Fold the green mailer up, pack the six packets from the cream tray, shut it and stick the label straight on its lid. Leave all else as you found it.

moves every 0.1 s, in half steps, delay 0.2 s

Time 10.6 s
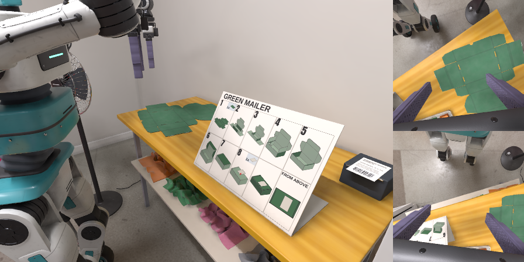C525 R456535435500600500488500599128e461492361 L454542528500600500487500599128e384475537

B525498433
B522499441
B519499449
L496500502 B515499458
B511500469
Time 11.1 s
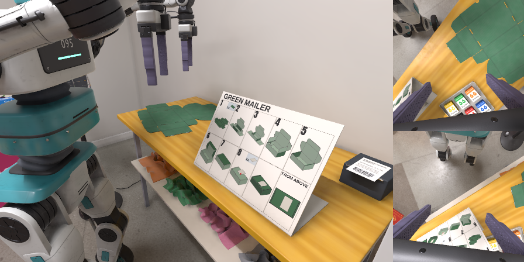C525 R474535411500600500513500599128e460492340 L495542501499600500513500599128e429475529

R499500502 B507500481
hold
R498500504 L498500504 B500500504
B500500514
B500500524
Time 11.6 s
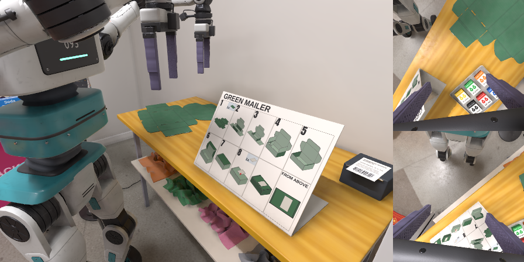C525 R478535403500600500521500598128e459492335 L506542491500600500521500598128e439476526

L499500502 B500500534
B500500543
R499498502 B500500551
B500500558
R499500502 B500500564
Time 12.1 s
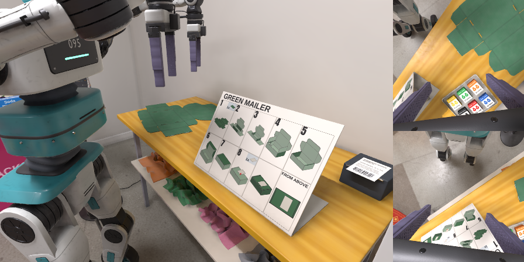C525 R478535414500600500509500600128e468492346 L494542506500600500509500600128e421476533

L499500502 B500500570
B500500574
B500500577
B500500578
B500500578
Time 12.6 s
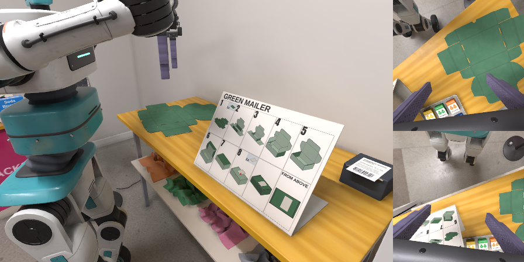C525 R472535439500600500482500598128e482492371 L464542532500600500482500598128e385476538

B500500577
B500500575
B500500571
B500500566
B500500561
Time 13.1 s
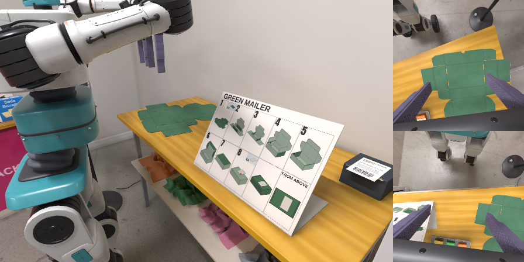C525 R459535463500600500454500589128e488492401 L424542550500600500454500589128e347476532

B500500554
B500500546
L502498499 B500500537
R502500499 B500500527
L502500500 B500500517
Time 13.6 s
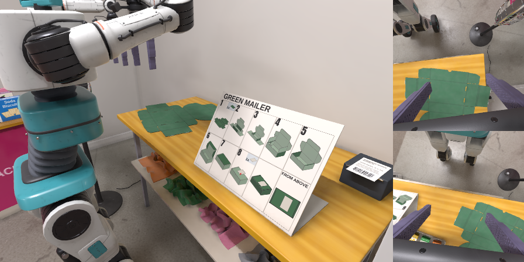C525 R446535478500600500437500577128e487492422 L393542555500600500436500577128e323476523

L504500499 B500500508
R502500500
hold
hold
hold
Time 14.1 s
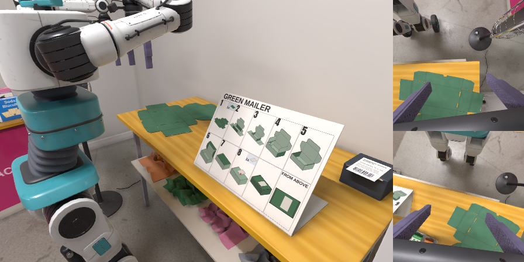C525 R443535480500600500433500574128e487492425 L387542555500600500433500574128e320476521

hold
L498502502
L494508509504498499500
L484520522508494498500
L476530533512490498500
L472542544514488497500e473542505
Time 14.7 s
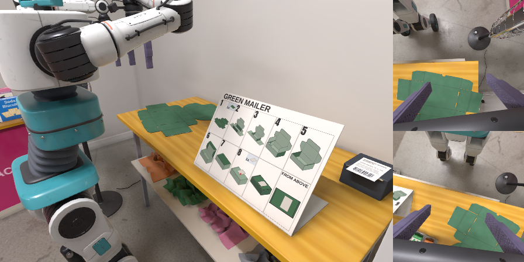C525 R443535480500600500433500574128e487492425 L386544557500600503432498573128e318477521

L471552551518486496500e469554506
L472562553522486496500e464564503
L478566551523488493500e464574501
L487568549525488491500e467582500
L503570544526490489500
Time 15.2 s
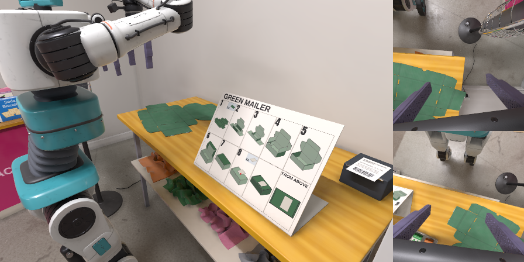C525 R443535480500600500433500574128e487492425 L378559571503598520423489563128e309493522

L522568536527494484500
L542560528529496480500e489602494
L561550518528498478500e498596492
L575536509526502475500e507596493
L587522499525504473500e515592491
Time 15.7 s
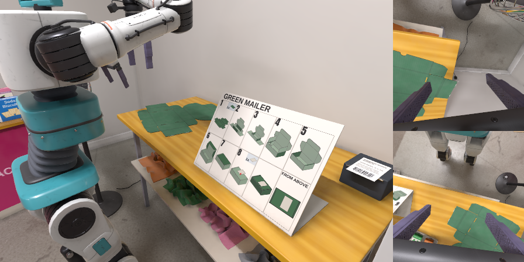C525 R443535480500600500433500574128e487492425 L386577580516588545417487555128e305519521

L590508490523506473500e520580490
L591496484521506471500
L584488481517506474500
L573484479516506476500
L557482480513506481500
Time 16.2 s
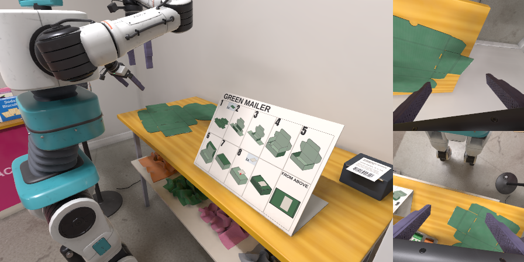C525 R443535480500600500433500574128e487492425 L410578577539570559418497557128e311541518

L540486484507504486500
L521492492505502493500
L508496498502502498500
hold
hold
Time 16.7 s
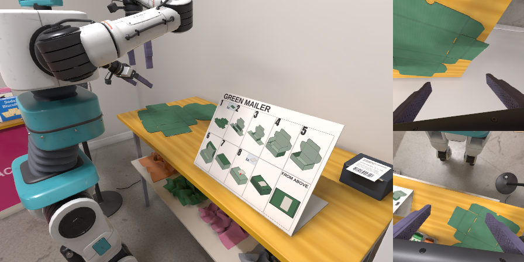C525 R443535480500600500433500574128e487492425 L420575573548561563420502560128e315548517

hold
hold
R494502501501502504500
R484506503502508510500
R473510507501512514500e504506497
R463514509502516520500e505508497
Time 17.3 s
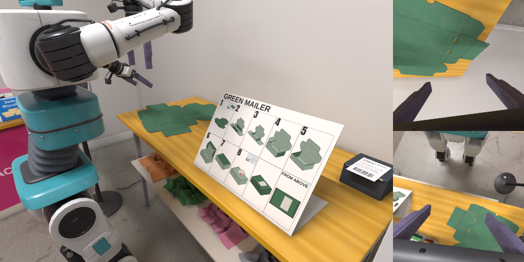C525 R441536481497600501435498576128e488493425 L419575574548561562420502560128e314548517

R451514512501522526500e509516496 L500500500
R444510513499528535500e511522496
R436506515498534539500e513524493
R426502517495538546500e516530491
R420494520490542551500e515530491
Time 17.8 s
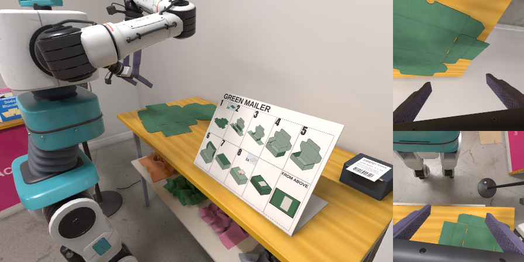C525 R427539484470595504458483589128e490497424 L420575574548561562420502560128e315548517

R421482524485548556500e516534489 Le498494502
R422470528478554562500e518536486
R427458533471556567500e517538484
R438448539463558573500e517546484
R452438546456560576500e519548482
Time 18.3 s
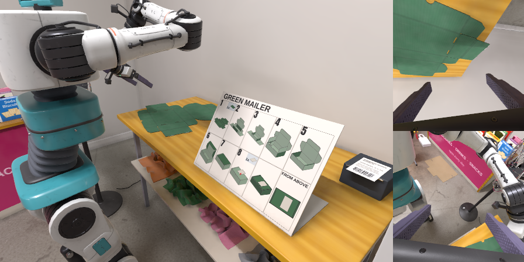C525 R405533491428568514513493599128e494506421 L419575574548561562420502560128e314548517

R472432555449562580500e516544480
R494432564443560585500e516552476
R521436573438558588500e514550477
R546448578434556591500
R569466582433554593500
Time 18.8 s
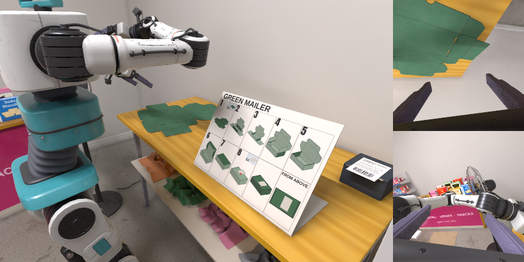C525 R400515507411517541542564564128e498518416 L419575574548561563420502560128e314547517

R590486582431552595500
R607510579431550595500
R620536570433550595500
R626562559437550594500
R629584542443550591500e500546471
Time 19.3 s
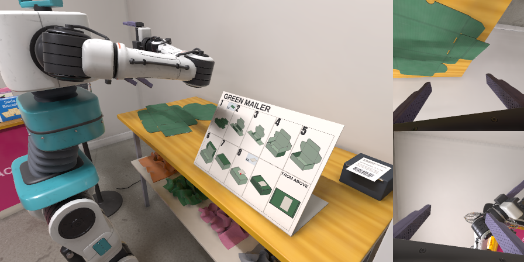C525 R426514529442488581475597497128e500530408 L420575574548561562420502560128e314547517

R626604526446548588500e500538471
R618618509449548584500e499534474
R607628493454548576500e499530474
R595630477459548569500e499526476
R581626466462546563500e498524478
